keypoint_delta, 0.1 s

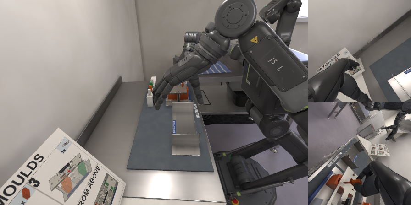R 141 359 833, -34 94 0, -11 -4 -99, 2, tips 16 33 125, 16 56 126, 6 45 65, -10 43 57, -22 41 52. L 53 232 364, 0 100 0, 100 0 -8, 96, tips 15 12 123, 21 -106 124, 4 -106 125, -13 -107 122, -28 -104 102. Base. Camera 534, -4 54 84, 100 8 0

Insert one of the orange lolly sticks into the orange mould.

R500502500499500495500500504t501509498i501491497m500500500r500500500l501499501 L500500500500500500500500500 B500500500
